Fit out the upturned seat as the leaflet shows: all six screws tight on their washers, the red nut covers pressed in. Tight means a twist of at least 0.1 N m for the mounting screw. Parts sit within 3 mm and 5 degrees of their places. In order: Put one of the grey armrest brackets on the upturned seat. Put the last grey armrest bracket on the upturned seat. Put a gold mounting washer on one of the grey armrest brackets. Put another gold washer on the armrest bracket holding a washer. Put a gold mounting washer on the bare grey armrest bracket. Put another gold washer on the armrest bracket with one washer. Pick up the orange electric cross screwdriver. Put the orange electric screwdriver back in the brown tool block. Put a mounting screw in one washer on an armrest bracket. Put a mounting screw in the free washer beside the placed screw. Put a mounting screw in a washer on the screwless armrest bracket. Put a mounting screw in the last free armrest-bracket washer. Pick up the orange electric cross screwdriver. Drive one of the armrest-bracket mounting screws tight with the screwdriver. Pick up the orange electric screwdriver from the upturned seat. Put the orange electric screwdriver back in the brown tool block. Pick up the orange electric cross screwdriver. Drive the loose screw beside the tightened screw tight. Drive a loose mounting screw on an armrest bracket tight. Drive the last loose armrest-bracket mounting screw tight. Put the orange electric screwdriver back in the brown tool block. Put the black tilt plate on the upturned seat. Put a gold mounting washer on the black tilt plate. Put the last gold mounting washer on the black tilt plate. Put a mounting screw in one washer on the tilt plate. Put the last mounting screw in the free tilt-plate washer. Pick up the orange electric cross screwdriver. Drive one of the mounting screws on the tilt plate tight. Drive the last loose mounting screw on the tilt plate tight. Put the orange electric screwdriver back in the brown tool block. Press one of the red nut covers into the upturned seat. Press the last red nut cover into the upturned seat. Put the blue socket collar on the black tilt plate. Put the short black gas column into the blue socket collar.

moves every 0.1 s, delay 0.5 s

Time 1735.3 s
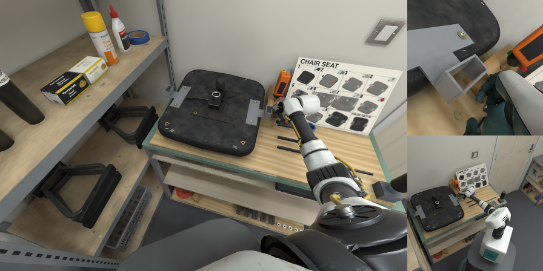C551 R587659403499600502495498600015t517525606i518569608m506543574r490540566l479539560e577609297 E480550

R499500499
R498502499
R497503499
R498503499
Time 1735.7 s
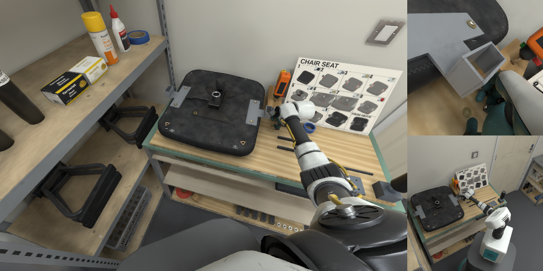C551 R586664403499600502495498600015t517525606i518569608m506543574r490540566l479539560e575610298 E480550

R499503499
R499502499
R499501499
R499500499
hold
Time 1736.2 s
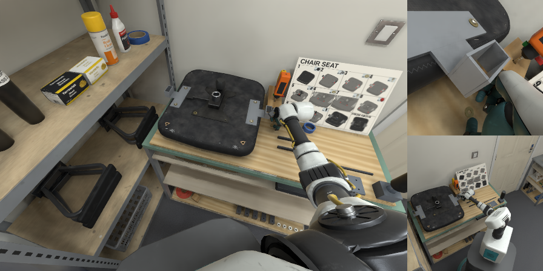C551 R586666403499600502495498600015t517525606i518569608m506543574r490540566l479539560e574611298 E480550

hold
hold
R499499498
hold
